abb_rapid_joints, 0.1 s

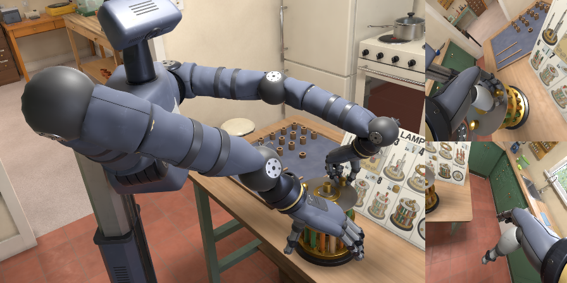R joints 7 136 -21 132 89 -23 47, 414 -372 340, 0 0 -100, 100 0 0, 96, tips 15 -12 123, 21 106 124, 4 106 125, -13 107 122, -28 104 102. L joints 88 -14 -111 30 -75 115 -3, 559 18 205, 0 0 -100, 70 -72 0, 13, tips 15 -30 123, 24 -58 125, 6 -59 125, -10 -40 63, -21 -39 56. Torso joints 774. Base. Camera 287 -917 892, -8 87 -49, 99 3 -11
T_ROB_R: MoveAbsJ [7.0,135.7,-21.1,132.5,89.4,-22.6,47.0], vmax, fine, tool0;
T_ROB_R: g_MoveTo 96.0;
T_ROB_R: Set_thumb [14.9,-12.0,123.1];
T_ROB_R: Set_index [21.1,105.7,124.2];
T_ROB_R: Set_middle [3.9,106.2,125.3];
T_ROB_R: Set_ring [-12.6,106.7,121.6];
T_ROB_R: Set_little [-28.2,104.4,102.2];
T_ROB_L: MoveAbsJ [88.2,-14.1,-110.9,30.4,-74.9,115.2,-2.9], vmax, fine, tool0;
T_ROB_L: g_MoveTo 13.4;
T_ROB_L: Set_thumb [15.1,-30.1,123.5];
T_ROB_L: Set_index [23.8,-58.1,124.5];
T_ROB_L: Set_middle [6.0,-58.8,125.1];
T_ROB_L: Set_ring [-9.9,-40.4,62.7];
T_ROB_L: Set_little [-20.7,-39.0,56.4];
Set_torso [774.1];
Set_base [0.0,0.0,0.0];

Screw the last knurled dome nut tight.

T_ROB_L: MoveAbsJ [88.8,-13.5,-111.2,33.1,-75.8,114.7,-4.7], vmax, fine, tool0;
T_ROB_L: g_MoveTo 0.0;
T_ROB_L: Set_thumb [16.5,-44.2,119.2];
T_ROB_L: Set_index [22.6,-52.3,122.3];
T_ROB_L: Set_middle [5.6,-50.2,121.3];
T_ROB_L: Set_ring [-9.9,-40.6,60.5];
T_ROB_L: Set_little [-20.7,-39.1,54.3];
